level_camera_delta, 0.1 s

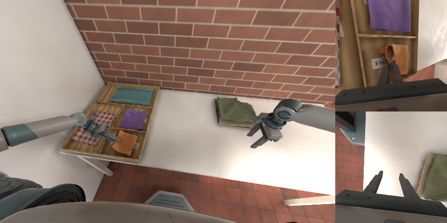R 465 615 305, 0 100 0, 14 0 99, 60. L -330 725 360, 51 86 -2, 86 -51 -3, 10. Base. Head 8 50. Camera 1576, 0 77 64, 100 0 0

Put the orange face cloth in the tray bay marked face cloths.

R500500500 L495505500500500498496 B500500500
